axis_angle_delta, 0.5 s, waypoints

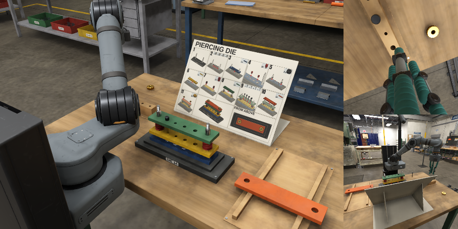R 535 308 144, -1 0 -100, -95 -30 1, 26. Base. Camera -294 -560 686, 69 50 -53, 57 -82 -3

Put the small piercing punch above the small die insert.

position: 1.7 4.3 -0.7; rotation: 0.54 -0.47 0.70 0.9
base: 0.0 0.0 0.0
